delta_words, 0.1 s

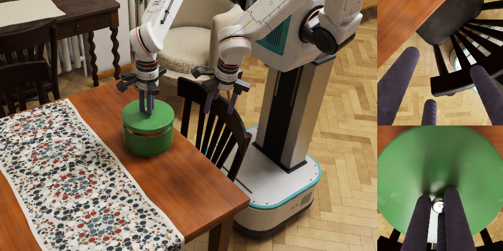R -98 805 1073, -1 100 -1, -99 -1 13, 20. L 123 776 1063, -10 99 14, -11 -15 98, 70. Camera 937, 3 63 78, 100 -4 0

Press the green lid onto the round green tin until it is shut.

R down 9 away 1 close 20 L right 0
